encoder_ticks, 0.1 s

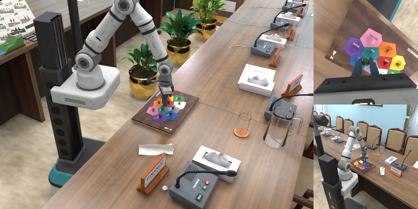R joints 0 30 123 0 27 -26, 493 2 90, 0 0 -100, -45 89 0, 21. Torso joints 486. Base. Camera 782 -1365 1105, -19 78 -59, 97 26 3
2043,2384,3452,2043,2353,1750,21,486,0,0,2048

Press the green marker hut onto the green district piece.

1962,2408,3401,2053,2378,1823,0,486,0,0,2048
